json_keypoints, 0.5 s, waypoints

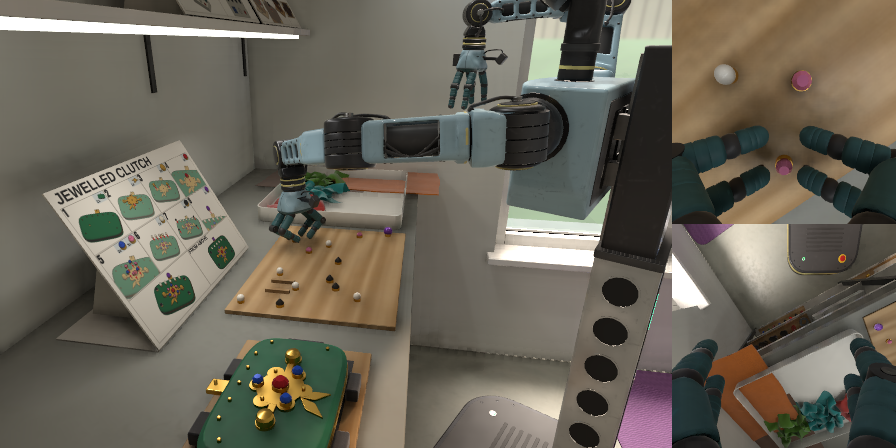R 365 -249 327, 0 0 -100, 0 100 0, 112, tips 19 -66 131, 19 66 131, -19 66 131, -19 -66 131. L 563 228 15, -14 3 -99, 20 98 0, 21, tips 19 19 109, 19 -19 109, -19 -19 109, -19 19 109. Base. Camera -167 1001 476, 58 -73 -36, -78 -62 0
{"right": {"points": [365.3, -248.9, 446.8, 365.1, -314.5, 326.6, 365.1, -182.8, 326.9], "thumb": [18.6, -65.8, 131.2], "index": [18.6, 65.7, 131.2], "middle": [-18.6, 65.7, 131.2], "ring": [-18.6, -65.7, 131.2]}, "left": {"points": [579.2, 224.9, 133.6, 566.7, 248.3, 14.8, 558.5, 207.9, 14.8], "thumb": [18.6, 18.7, 109.2], "index": [18.6, -18.8, 109.1], "middle": [-18.6, -18.8, 109.1], "ring": [-18.6, 18.6, 109.2]}, "base": [0.0, 0.0, 0.000]}

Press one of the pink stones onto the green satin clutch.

{"right": {"points": [365.6, -249.0, 446.7, 365.3, -314.6, 326.5, 365.3, -182.9, 326.8]}, "left": {"points": [579.3, 225.2, 129.7, 566.2, 245.6, 10.9, 559.3, 211.4, 10.9], "thumb": [18.6, 13.7, 109.2], "index": [18.6, -13.8, 109.1], "middle": [-18.6, -13.8, 109.1], "ring": [-18.6, 13.6, 109.2]}, "base": [-0.1, 0.1, 0.000]}
